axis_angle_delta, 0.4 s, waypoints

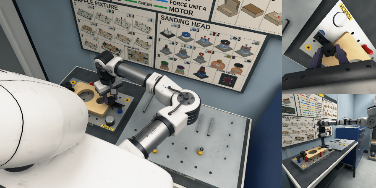R 674 191 99, 1 0 -100, -85 53 -1, 38. Base. Camera 97 -208 887, 62 27 -74, 39 -92 0

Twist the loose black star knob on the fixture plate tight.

position: -0.1 0.1 0.0; rotation: 0.00 0.00 -1.00 40.2; gripper: 2.5
base: 0.0 0.0 0.0
